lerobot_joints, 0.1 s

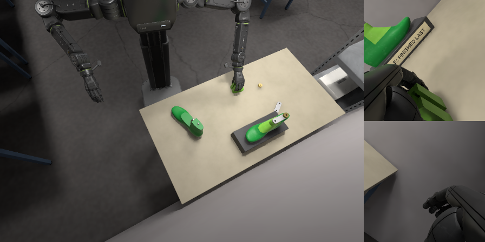R joints 93 102 -112 128 41 -24 43, 442 -363 232, 33 7 -94, 92 19 34, 73, tips 12 -4 105, 17 81 106, 3 82 105, -11 82 102, -23 82 89. L joints 38 84 -82 93 17 -10 73, 436 487 44, 10 0 -99, -99 -2 -10, 47, tips 12 -9 105, 17 -69 106, 4 -68 106, -10 -67 102, -23 -66 92. Torso joints 847. Base. Camera 1012 -57 1099, -35 11 -93, 22 98 3
{"right_j1.pos": 93.4, "right_j2.pos": 101.6, "right_j3.pos": -112.4, "right_j4.pos": 128.3, "right_j5.pos": 41.1, "right_j6.pos": -23.7, "right_j7.pos": 43.1, "right_grip.pos": 90, "right_thumb_x.pos": 12.3, "right_thumb_y.pos": -3.6, "right_thumb_z.pos": 104.8, "right_index_x.pos": 17.2, "right_index_y.pos": 81.3, "right_index_z.pos": 105.6, "right_middle_x.pos": 3.1, "right_middle_y.pos": 82.1, "right_middle_z.pos": 105.0, "right_ring_x.pos": -11.0, "right_ring_y.pos": 81.5, "right_ring_z.pos": 102.5, "right_little_x.pos": -23.1, "right_little_y.pos": 82.0, "right_little_z.pos": 88.9, "left_j1.pos": 38.0, "left_j2.pos": 84.4, "left_j3.pos": -82.0, "left_j4.pos": 93.3, "left_j5.pos": 16.8, "left_j6.pos": -10.1, "left_j7.pos": 73.4, "left_grip.pos": 59, "left_thumb_x.pos": 12.4, "left_thumb_y.pos": -8.9, "left_thumb_z.pos": 104.7, "left_index_x.pos": 17.3, "left_index_y.pos": -69.1, "left_index_z.pos": 105.6, "left_middle_x.pos": 3.5, "left_middle_y.pos": -68.2, "left_middle_z.pos": 105.6, "left_ring_x.pos": -10.1, "left_ring_y.pos": -66.5, "left_ring_z.pos": 101.9, "left_little_x.pos": -23.0, "left_little_y.pos": -66.4, "left_little_z.pos": 91.9, "t1.pos": 846.8, "forward.pos": 0.0, "left.pos": 0.0, "turn_left.pos": 0.0}

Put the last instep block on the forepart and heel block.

{"right_j1.pos": 93.4, "right_j2.pos": 101.6, "right_j3.pos": -112.4, "right_j4.pos": 128.3, "right_j5.pos": 41.1, "right_j6.pos": -23.7, "right_j7.pos": 43.1, "right_grip.pos": 90, "right_thumb_x.pos": 12.5, "right_thumb_y.pos": -3.7, "right_thumb_z.pos": 104.7, "right_index_x.pos": 17.2, "right_index_y.pos": 81.5, "right_index_z.pos": 105.6, "right_middle_x.pos": 3.2, "right_middle_y.pos": 81.9, "right_middle_z.pos": 105.8, "right_ring_x.pos": -10.9, "right_ring_y.pos": 81.5, "right_ring_z.pos": 102.3, "right_little_x.pos": -23.1, "right_little_y.pos": 82.3, "right_little_z.pos": 89.1, "left_j1.pos": 38.0, "left_j2.pos": 84.4, "left_j3.pos": -82.0, "left_j4.pos": 93.3, "left_j5.pos": 16.7, "left_j6.pos": -10.1, "left_j7.pos": 73.4, "left_grip.pos": 41, "left_thumb_x.pos": 13.5, "left_thumb_y.pos": -15.9, "left_thumb_z.pos": 104.7, "left_index_x.pos": 17.3, "left_index_y.pos": -68.1, "left_index_z.pos": 105.6, "left_middle_x.pos": 3.5, "left_middle_y.pos": -69.0, "left_middle_z.pos": 105.4, "left_ring_x.pos": -10.1, "left_ring_y.pos": -66.2, "left_ring_z.pos": 101.9, "left_little_x.pos": -23.1, "left_little_y.pos": -66.8, "left_little_z.pos": 91.6, "t1.pos": 846.8, "forward.pos": 0.1, "left.pos": 0.1, "turn_left.pos": 0.0}
